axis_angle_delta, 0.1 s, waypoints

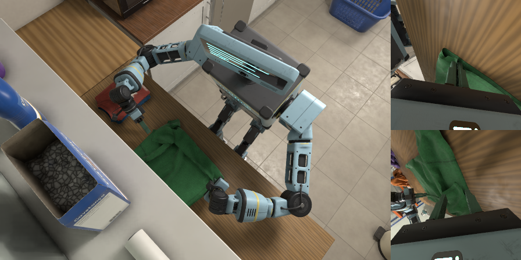R 479 -243 960, 2 68 -74, -18 -72 -67, 43. L 430 160 919, -42 -37 -83, 90 -1 -44, 2. Base. Camera 691 257 2134, -29 -26 -92, -69 72 2

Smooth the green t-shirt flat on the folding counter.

right position: -0.5 0.1 1.0; rotation: -0.47 0.45 -0.76 7.9; gripper: 4.9
left position: 0.0 0.0 -0.1; rotation: 0.05 -0.87 0.49 0.3; gripper: 0.0
base: 0.0 0.0 0.0
